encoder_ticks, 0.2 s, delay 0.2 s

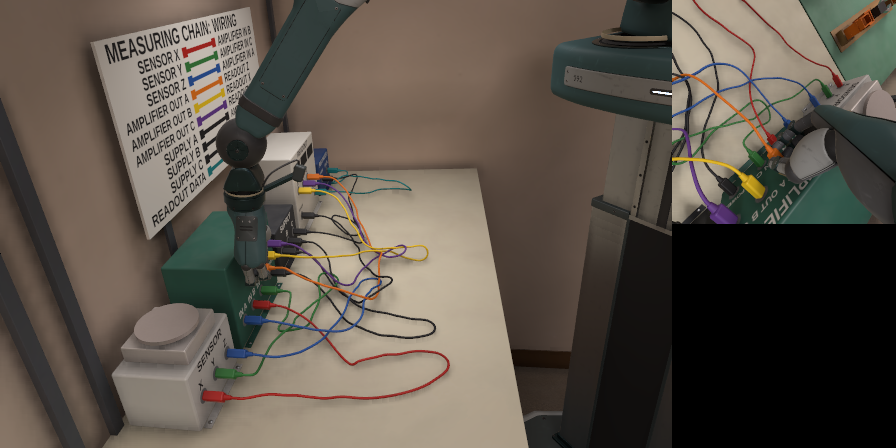R joints 24 74 68 32 -87, 587 -275 118, -19 -57 -80, 43 68 -59, 8, tips 17 37 123, 24 60 125, 5 60 124. Torso joints 849. Base. Camera 751 502 567, -34 -83 -44, -91 41 -9
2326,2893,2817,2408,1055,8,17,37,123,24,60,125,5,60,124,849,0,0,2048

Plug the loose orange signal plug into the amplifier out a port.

2331,2902,2794,2415,1051,0,15,65,110,22,47,120,5,44,116,849,0,0,2048
